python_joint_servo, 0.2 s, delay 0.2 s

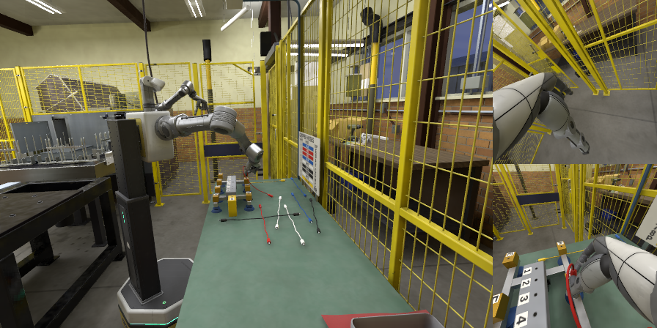R joints 17 97 -43 123 120 -21 2, 462 -371 966, -17 54 -82, 96 27 -3, 2, tips 18 38 122, 19 63 124, 7 49 68, -11 47 60. L joints 77 73 -35 124 81 -101 65, 578 264 1340, 0 0 -100, -100 0 0, 73, tips 9 10 133, 17 -112 134, 7 -47 81, -11 -44 72. Torso joints 792. Base. Camera -522 -1493 1369, 64 73 -22, 74 -67 -4
right.servo_j([0.294, 1.698, -0.758, 2.146, 2.092, -0.362, 0.030])
right.gripper.move(0.002)
right.move_thumb(0.018, 0.038, 0.122)
right.move_index(0.019, 0.063, 0.124)
right.move_middle(0.007, 0.049, 0.068)
right.move_ring(-0.011, 0.047, 0.060)
left.servo_j([1.351, 1.274, -0.605, 2.172, 1.421, -1.763, 1.135])
left.gripper.move(0.073)
left.move_thumb(0.009, 0.010, 0.133)
left.move_index(0.017, -0.112, 0.134)
left.move_middle(0.007, -0.047, 0.081)
left.move_ring(-0.011, -0.044, 0.072)
torso.move(0.792)
base.move(0.000, 0.000, 0.000)

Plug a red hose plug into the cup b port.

right.servo_j([0.250, 1.651, -0.701, 2.093, 2.200, -0.417, -0.123])
right.gripper.move(0.000)
right.move_thumb(0.019, 0.044, 0.120)
right.move_index(0.020, 0.057, 0.122)
left.move_index(0.017, -0.112, 0.135)
